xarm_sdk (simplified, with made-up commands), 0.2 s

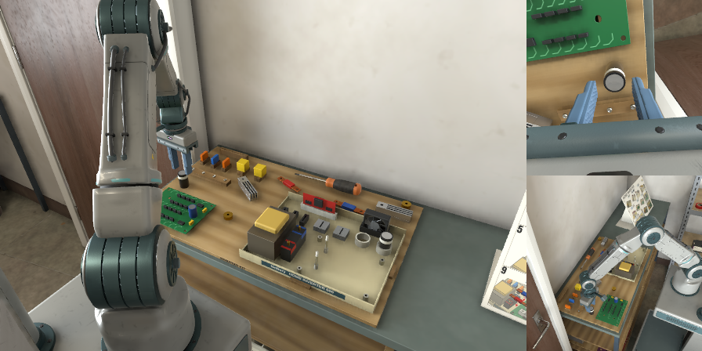R 482 339 78, 0 0 -100, 2 100 0, 41. Base. Camera -158 -390 702, 67 47 -57, 56 -83 -2
arm.set_servo_cartesian([482.4, 338.6, 77.6, -180.0, -0.1, 179.1])
arm.set_gripper_position(320)
base.move(0.0, 0.0, 0.0)

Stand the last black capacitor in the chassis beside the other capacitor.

arm.set_servo_cartesian([482.2, 338.4, 60.3, -180.1, 0.3, 179.1])
